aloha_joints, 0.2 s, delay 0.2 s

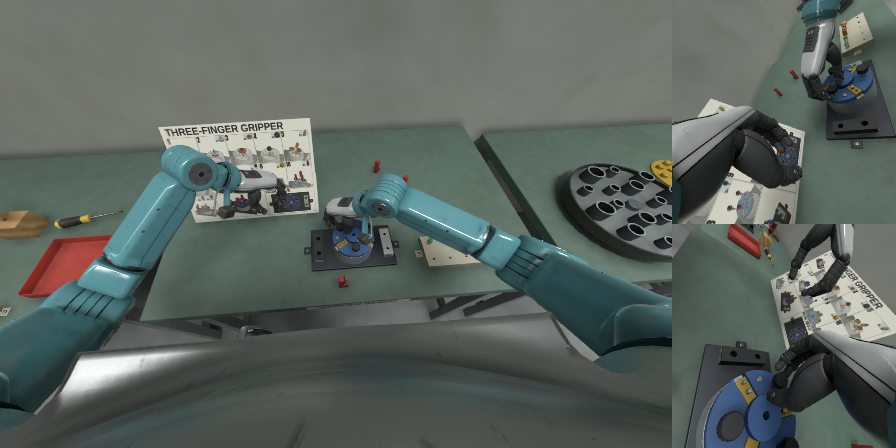R joints 37 27 -60 101 39 -60 7, 426 -42 101, 0 -2 -100, 62 78 -1, 27, tips 15 25 124, 24 68 125, 7 68 125. L joints 31 29 -31 104 49 -75 -12, 466 139 172, 0 0 -100, -64 76 0, 30, tips 15 -24 124, 24 -70 125, 6 -69 125. Torso joints 459. Base. Camera 96 -5 651, 53 -4 -85, -8 -100 0
[0.538, 0.509, -0.548, 1.816, 0.862, -1.312, -0.216, 0.32, 0.015, -0.024, 0.124, 0.024, -0.070, 0.125, 0.006, -0.069, 0.125, 0.651, 0.471, -1.041, 1.757, 0.677, -1.048, 0.118, 0.29, 0.015, 0.025, 0.124, 0.024, 0.068, 0.125, 0.007, 0.068, 0.125, 0.459, 0.000, 0.000, 0.000]

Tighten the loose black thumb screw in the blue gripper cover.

[0.539, 0.510, -0.547, 1.818, 0.863, -1.314, -0.214, 0.32, 0.015, -0.024, 0.124, 0.024, -0.070, 0.125, 0.006, -0.070, 0.125, 0.908, 0.408, -1.174, 1.374, 1.474, -1.137, -1.030, 0.28, 0.015, 0.026, 0.124, 0.024, 0.068, 0.125, 0.007, 0.068, 0.125, 0.458, 0.000, 0.000, 0.000]
